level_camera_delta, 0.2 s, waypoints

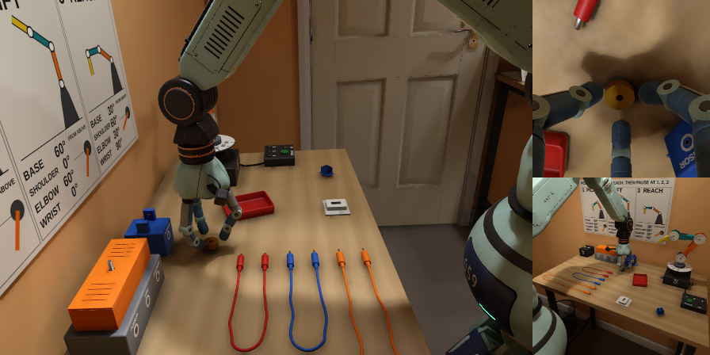R -128 404 621, 0 100 0, -100 0 2, 35, tips 0 -26 147, 22 13 147, -22 13 147. Base. Camera 433, -3 43 90, 100 6 0

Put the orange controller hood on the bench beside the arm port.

R500500500500500500503t500499500i502501500m498501500 B500500500
